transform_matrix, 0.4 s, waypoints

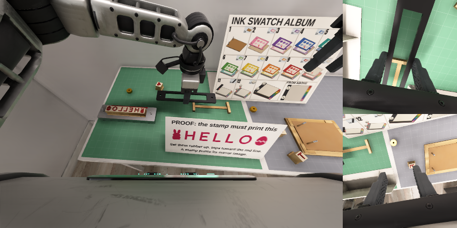R 355 -372 241, 0 0 -100, -3 -100 0, 47. L 391 -55 87, 0 0 -100, 100 -7 0, 45. Base. Head 0 59. Camera 108 0 420, 52 0 -86, 0 -100 0
right matrix: 1.000 -0.026 -0.001 0.355 -0.026 -1.000 0.004 -0.372 -0.001 -0.004 -1.000 0.241; gripper: 0.047
left matrix: 0.072 0.997 0.000 0.391 0.997 -0.072 -0.001 -0.055 -0.001 0.000 -1.000 0.087; gripper: 0.045
base: 0.000 0.000 0.000
head: 0.001 1.029

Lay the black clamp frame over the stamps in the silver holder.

right matrix: 1.000 -0.027 -0.001 0.355 -0.027 -1.000 0.004 -0.372 -0.001 -0.004 -1.000 0.241
left matrix: 0.072 0.997 -0.002 0.373 0.997 -0.072 0.003 0.108 0.003 -0.002 -1.000 0.089; gripper: 0.035
